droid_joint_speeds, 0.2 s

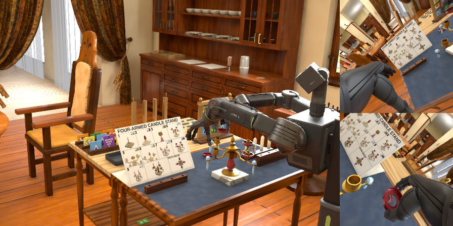R joints 97 27 -93 94 64 -69 60, 590 -32 206, 0 -1 -100, 98 22 0, 51, tips 13 7 104, 20 71 106, 5 71 105, -8 36 47, -19 35 43. L joints 52 127 -38 120 115 -58 6, 341 455 333, 0 0 -100, -100 0 0, 81, tips 13 10 103, 18 -89 104, 3 -90 105, -11 -90 102, -24 -88 86. Torso joints 689. Base. Camera -667 1678 918, 67 -69 -28, -71 -70 3

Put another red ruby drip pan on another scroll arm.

[0.06, -0.43, 0.04, -0.06, 0.07, -0.04, 0.01, 0.55, 0.000, 0.000, 0.000, 0.000, 0.000, 0.000, 0.000, 0.000, 0.000, 0.000, 0.000, 0.000, 0.000, 0.000, 0.000, 0.00, 0.00, -0.02, 0.01, -0.01, 0.02, 0.00, 0.00, 0.000, 0.000, 0.000, 0.000, 0.000, 0.000, 0.000, 0.000, 0.000, 0.000, 0.000, 0.000, 0.000, 0.000, 0.000, 0.005, 0.000, 0.000, 0.00]
